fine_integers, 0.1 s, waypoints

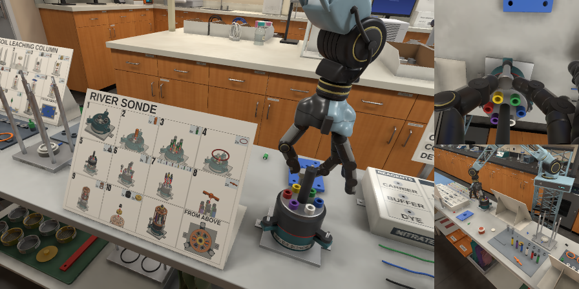R 497 -586 146, -1 4 -100, -18 -98 -4, 18, tips 0 -23 175, 30 95 176, 0 18 177, -30 95 177. Base. Camera 3 -413 480, 86 6 -51, 11 -99 6
49650,-58649,14632,-30925,2756,151,1833,0,-2339,17487,3034,9464,17614,0,1824,17709,-3035,9452,17667,0,0,0

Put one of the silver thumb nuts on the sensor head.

49641,-58587,14094,-31053,2777,94,412,0,-1388,17164,3034,9448,17619,0,284,17173,-3034,9442,17674,37,-1,-1
